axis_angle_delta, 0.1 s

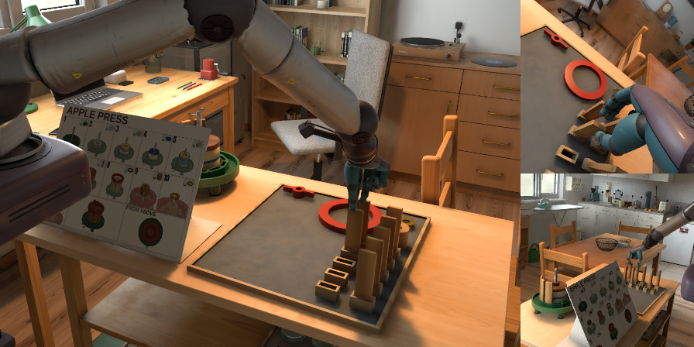R 532 -428 153, -1 0 -100, 100 -2 -1, 25, tips 15 27 124, 24 66 125, 7 67 125, -10 40 66, -21 39 59. Base. Camera -425 -663 651, 82 39 -41, 43 -90 1

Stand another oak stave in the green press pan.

position: 0.0 0.0 -2.0; rotation: -0.96 0.20 -0.18 0.2; gripper: 2.5; thumb: 0.0 0.0 0.0; middle: 0.0 0.1 0.0; ring: 0.0 0.0 -0.1; little: 0.0 0.0 0.0
base: 0.0 0.0 0.0
